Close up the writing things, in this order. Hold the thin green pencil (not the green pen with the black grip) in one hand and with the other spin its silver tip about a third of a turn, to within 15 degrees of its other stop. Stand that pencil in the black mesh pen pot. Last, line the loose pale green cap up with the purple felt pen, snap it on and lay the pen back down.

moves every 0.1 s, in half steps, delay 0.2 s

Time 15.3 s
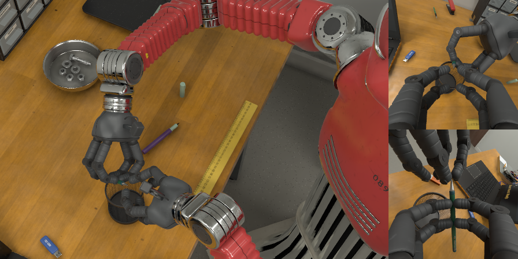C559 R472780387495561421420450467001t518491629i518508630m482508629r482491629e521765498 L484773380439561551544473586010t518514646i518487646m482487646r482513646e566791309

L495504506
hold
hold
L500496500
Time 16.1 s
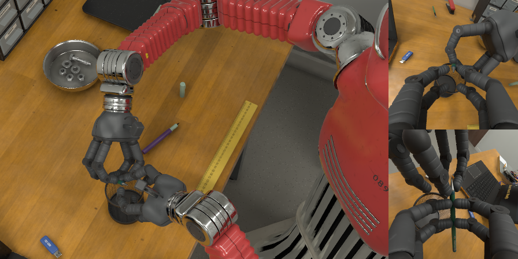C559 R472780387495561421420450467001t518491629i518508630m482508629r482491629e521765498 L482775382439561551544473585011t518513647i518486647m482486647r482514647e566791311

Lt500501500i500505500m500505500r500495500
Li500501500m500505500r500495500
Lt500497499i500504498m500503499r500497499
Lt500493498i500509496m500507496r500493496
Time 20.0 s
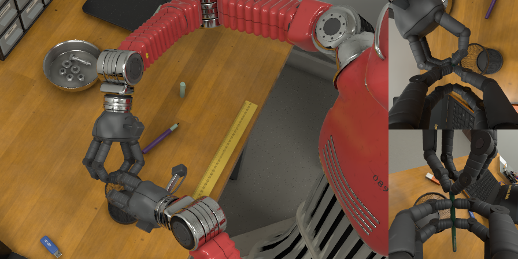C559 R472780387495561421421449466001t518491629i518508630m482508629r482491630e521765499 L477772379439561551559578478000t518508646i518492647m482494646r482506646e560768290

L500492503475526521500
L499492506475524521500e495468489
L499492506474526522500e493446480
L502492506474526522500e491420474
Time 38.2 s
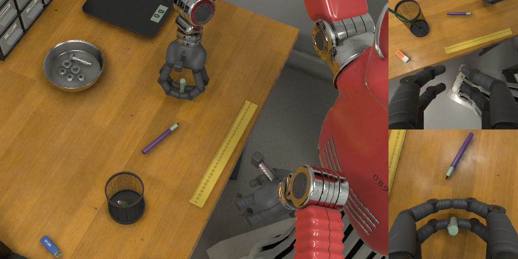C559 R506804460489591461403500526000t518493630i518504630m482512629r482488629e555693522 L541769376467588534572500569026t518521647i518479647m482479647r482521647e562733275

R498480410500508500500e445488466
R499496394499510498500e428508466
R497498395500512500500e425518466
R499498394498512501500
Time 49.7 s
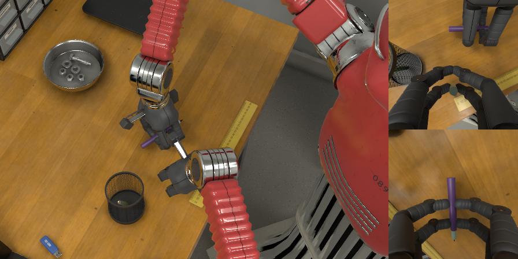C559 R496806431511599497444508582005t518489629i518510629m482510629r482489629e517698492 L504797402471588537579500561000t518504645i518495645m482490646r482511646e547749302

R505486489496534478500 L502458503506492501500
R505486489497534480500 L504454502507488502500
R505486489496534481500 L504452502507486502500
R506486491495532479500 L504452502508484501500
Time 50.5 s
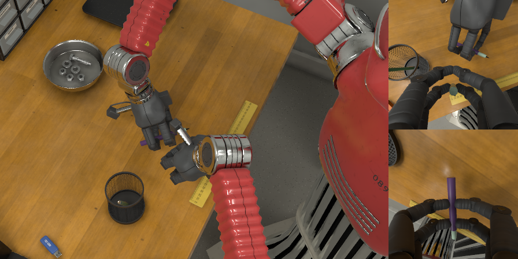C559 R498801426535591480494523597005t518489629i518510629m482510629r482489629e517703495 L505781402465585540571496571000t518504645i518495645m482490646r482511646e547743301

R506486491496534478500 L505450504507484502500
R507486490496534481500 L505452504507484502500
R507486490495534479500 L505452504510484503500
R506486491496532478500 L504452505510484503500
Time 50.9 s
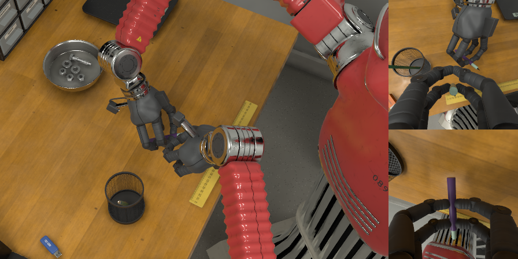C559 R499798423543585468522524595005t518489629i518510629m482510629r482489629e517705497 L505771403459582540562493578000t518504645i518495645m482490646r482511646e546739300

R506486491496532478500 L502458503508486501500
R506486491497534480500 L500474507506490501500
R507486490496534481500 L499494513504494502500
R507484490495534479500 L498506514501496502500
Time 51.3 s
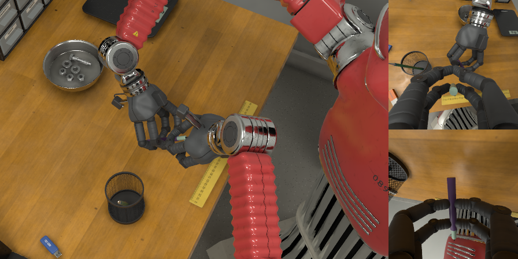C559 R500796421546577455547522585005t518489629i518510629m482510629r482489629e519708500 L505762403453578541553488584000t518504645i518495645m482490646r482511646e546736301

R507486490496534478500 L497512512
R508486491496532478500 L497510510
R507486490497532480500 L498506507
R507486490497534480500 L500502503
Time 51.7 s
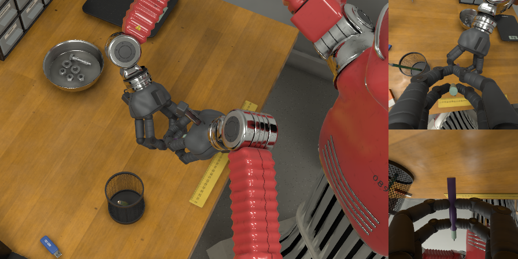C559 R501793418544568442569515570005t518489629i518510629m482510629r482489629e521710505 L505763406451577540550487586000t518504645i518495645m482490646r482511646e545737303

R507486490496534481500
R507488492495528484500
R506490495498518487500
R503494498500510493500
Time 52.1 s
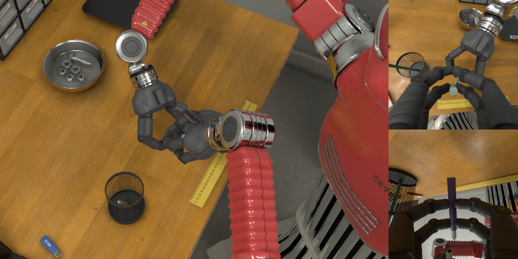C559 R502791416538561430586505551005t518489629i518510629m482510629r482489629e525712510 L504764406451577540550487586000t518504645i518495645m482490646r482511646e545737304

hold
hold
hold
L500502503503500500500
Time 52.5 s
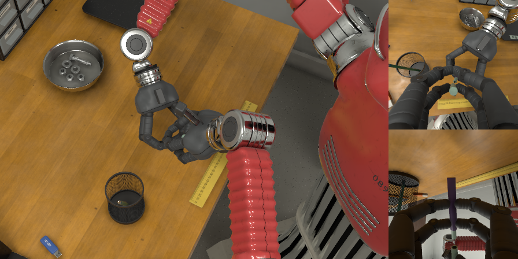C559 R502790415535558426590500543005t518489629i518510629m482510629r482489629e527713512 L504764406451577540550487586000t518504645i518495645m482490646r482511646e545737304

L498510507506500501500
L497514510
L497512510
L497508510
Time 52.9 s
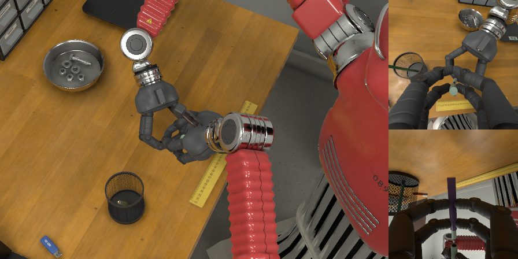C559 R502790415535558426590500543005t518489629i518510629m482510629r482489629e527713512 L504766407451576542550485585000t518504645i518495645m482490646r482511646e545739304

L497508510
L497510510
L497510510
L498506507
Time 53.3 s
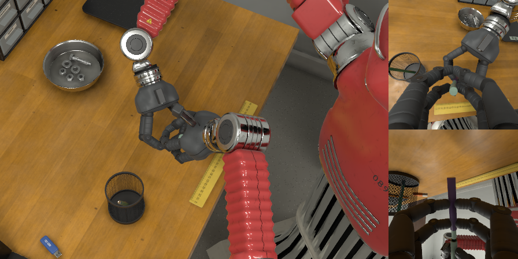C559 R502790415535558426590500543005t518489629i518510629m482510629r482489629e527713512 L503769409451576542550485585000t518504645i518495645m482490646r482511646e545741305

L501504504
L503502500503500500500
L503502498504500502500
L504502495511500505500
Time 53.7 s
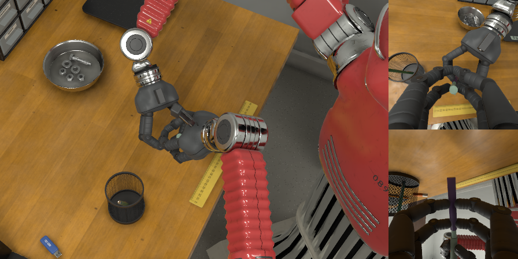C559 R502791415535558426590500543005t518489629i518510629m482510629r482489629e527713512 L502770410451576542550485585000t518504645i518495645m482490646r482511646e544742306

L507502492516500508500
L507502490523500511500
L506502491527500513500
L507504492531500515500
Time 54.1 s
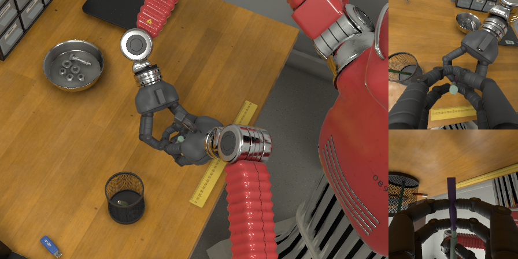C559 R502790415535558427590500543005t518489629i518510629m482510629r482490629e527713512 L503770409448570548551480584000t518504645i518495645m482490646r482511646e546745303

L507506492531498515500
L505508496527500513500
L502506499521500512500
L501504502
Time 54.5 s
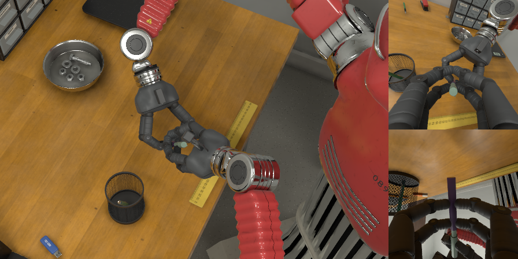C559 R502790415535558426590500543005t518489629i518510629m482510629r482490629e527713512 L503771408442554561553468579000t518504645i518495645m482490646r482511646e553757295

L501504504501500502500
hold
L500498503499500498500
R503496500
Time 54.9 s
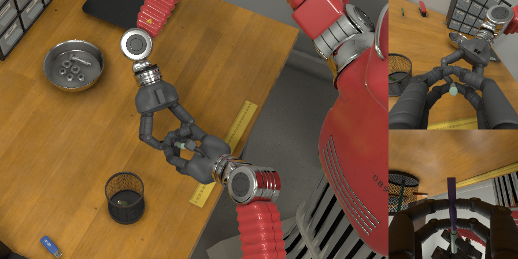C559 R502790415535558426590500543005t518489629i518510629m482510629r482489629e527713512 L503773408440548564554466577000t518504645i518495645m482490646r482511646e556764293

hold
L501498502
L501502504
L499508508
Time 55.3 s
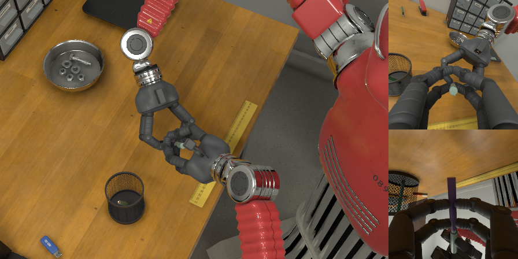C559 R502790415535558426590500543005t518489629i518510629m482510629r482489629e527713512 L503773408441549564554465577000t518504645i518495645m482490646r482511646e556764293

L499510508
L498508507
L498510507
L497512510
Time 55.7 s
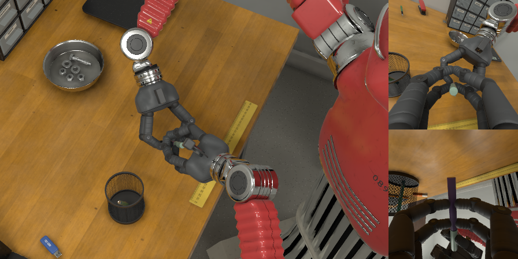C559 R502790415535558426590500543005t518489629i518510629m482510629r482489629e527713512 L503775410441549564554465577000t518504645i518495645m482490646r482511646e556765294

L497512510
L497514510
L497514510m500536477
L497516510
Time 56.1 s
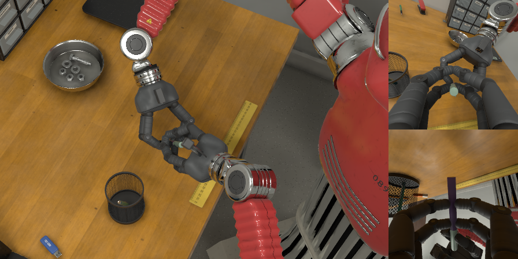C559 R502791416535558426590500543005t518489629i518510629m482510629r482489629e527713512 L502776410441549564554465577000t518504645i518495645m482490646r482511646e556766295

L499510508
hold
hold
hold
L501500502
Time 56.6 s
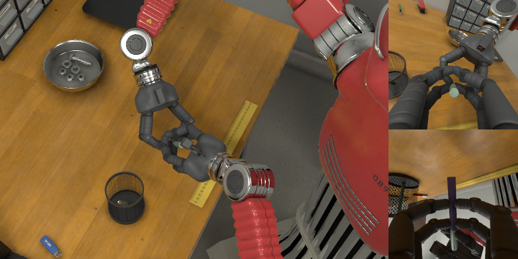C559 R502791415535558426590500543005t518489629i518510629m482510629r482489629e527713512 L502777411441549564554466577000t518504645i518495645m482490646r482511646e556767296

L503494498
L504490495
L504488495
L504488495
L504486495
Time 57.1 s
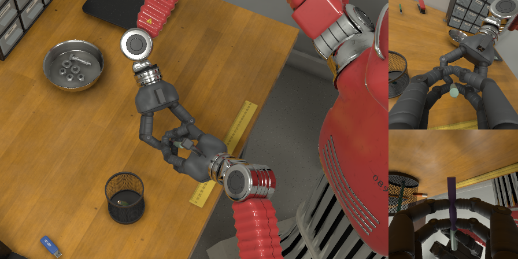C559 R502790415536558426590500543005t518489629i518510629m482510629r482489629e527713512 L502776411441549564554465577000t518504645i518495645m482490646r482511646e556766295

L504488495
hold
hold
L502494499i500532478m500536477r500463476
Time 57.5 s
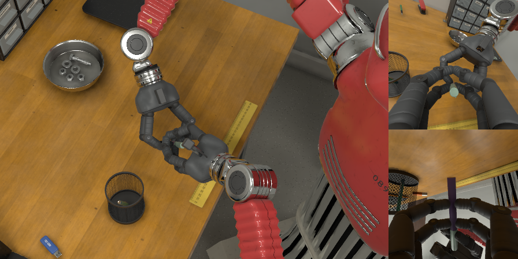C559 R503790414536558426590500544005t518489629i518510629m482510629r482489629e527713512 L503775410441549564554465577000t518504645i518495645m482490646r482511646e556765295

L501498502t500488492i500521486m500526485r500474485
Lt500506499i500499497m500504496r500496496
Lt500519501i500482501m500487500r500512500
Lt500519502i500480502m500485500r500515500
Lm500484501r500516501
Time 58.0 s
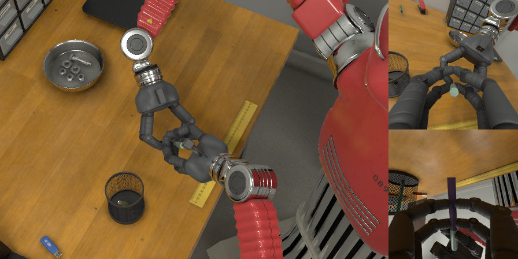C559 R503790415536558427590500543005t518489629i518510629m482510629r482489629e527713512 L502776410441549564554465577000t518506644i518495644m482489646r482511646e556766295

Lm500492501r500508501
L502494499i500497501m500498501r500502501
L504484492r500499500
R501496502500498500500 L508470484e500478483
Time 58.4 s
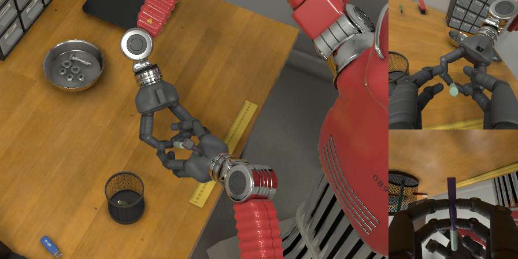C559 R502790415535558426590500543005t518489629i518510629m482510629r482489629e527713512 L503775410441549564554465577032t518524646i518476646m482474646r482526646e556766295

R504490505501492504500 L512456476m500501500e501468474
R507486510501484512500t500511493r500521485 L511444472e501462472
R512480513502476516500 L501430467e500450473
R513478515504470519500 L488418467
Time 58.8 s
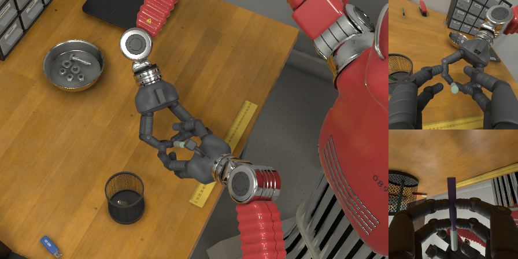C559 R502790415536558427589501545005t518489629i518510629m482510629r482489629e527713512 L504771407440549564554465577034t518525647i518475647m482474647r482525646e556762292

R515476517503466520500e502484496 L474410467
R515476517503466520500e503486498 L467406469
R513476518503466520500e503486498 L467408472
R514476519504466522500 L469408471
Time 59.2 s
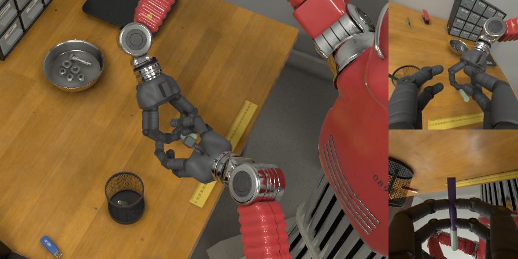C559 R505786418542565437577511562005t518489629i518510629m482510629r482489629e528709511 L501755400440549564554465577034t518525647i518475647m482475647r482525646e556750287

R513480518505466521500 L474426475
R510484517505466521500 L481444481
R506490515503466520500 L491470492
R505494514503468520500
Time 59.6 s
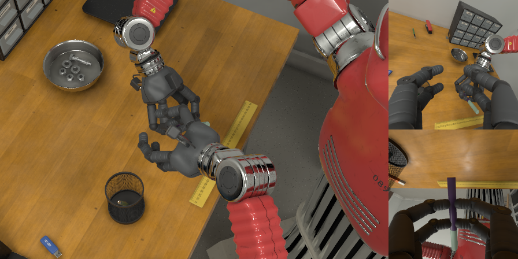C559 R508783423545573449558519579005t518489629i518510629m482510629r482489629e529706511 L495738394441549564554465577034t518525647i518475647m482475647r482525646e555738285

R501498512503468520500 L501494502
R500500510505466521500
R500504510505466521500
R500504510504466522500
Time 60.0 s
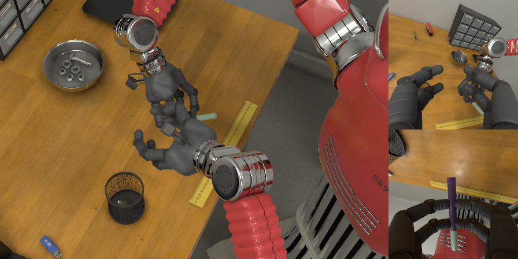C559 R508782426545581461534524591005t518489629i518510629m482510629r482489629e528703509 L493734393441549564554465577034t518525647i518475647m482475647r482525646e555736285

R498506511503468520500
R497506510503468520500
R496508508503466520500
R495510506504466522500
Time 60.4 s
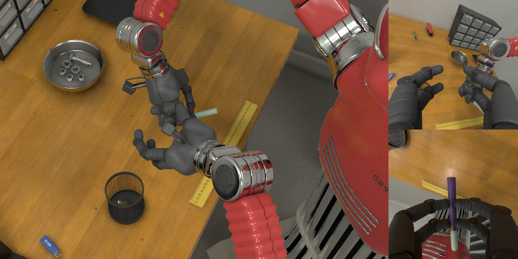C559 R508784428540588474508525597005t518489629i518510629m482510629r482489629e527700506 L493734393441549564554465577034t518525647i518475647m482475647r482525646e555736285

R492518509504468522500
R487526509504468522500
R482532509503466520500
R479536505503466520500
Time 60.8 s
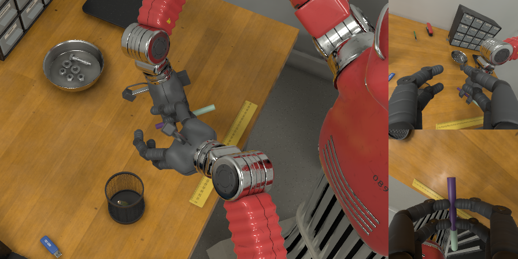C559 R506787430531594485481521596005t518489629i518510629m482510629r482489629e526698503 L493734393441549564554465577034t518525647i518475647m482475647r482525646e555736285

R479536505504468522500
R480536507504468522500
R481536504504468522500
R481538504504466522500
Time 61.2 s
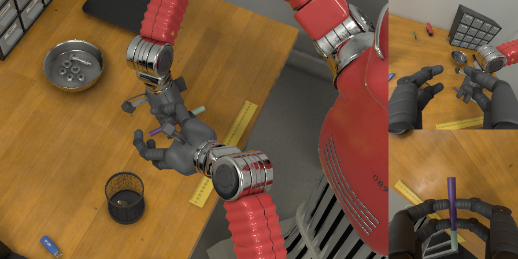C559 R501796432519598494456514589005t518489629i518510629m482510629r482489629e523697500 L493734393441549564554465577034t518525647i518475647m482475647r482525646e555736285

R482536503503468520500
R486536505501472519500e488512491
R491534504501482512500e487516492
R494532502
